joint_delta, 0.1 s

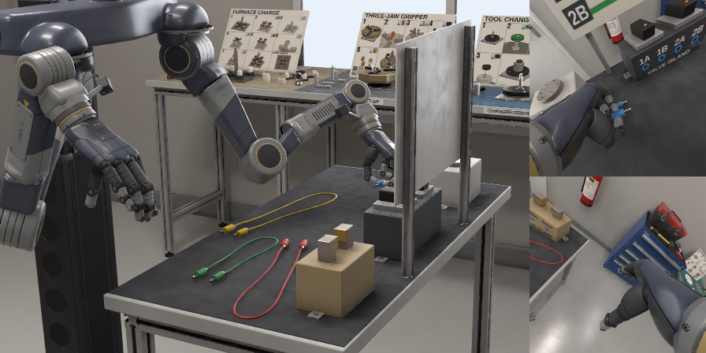R joints 70 54 -23 107 54 -115 -8, 397 -439 1099, 0 0 -100, 100 0 0, 96, tips 15 -12 123, 21 106 124, 4 106 125, -13 107 122, -28 104 102. L joints 10 40 51 83 8 -103 -52, 482 406 901, -3 -27 -96, -100 7 1, 1, tips 18 -35 106, 18 -58 108, 6 -43 67, -9 -40 59, -21 -39 54. Torso joints 606. Base. Camera 1256 -1455 1519, -49 83 -28, 87 50 -3

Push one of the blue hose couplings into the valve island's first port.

L454490517556480512595499t501490495i503511493m500500497r499499498l500500498 B500500500
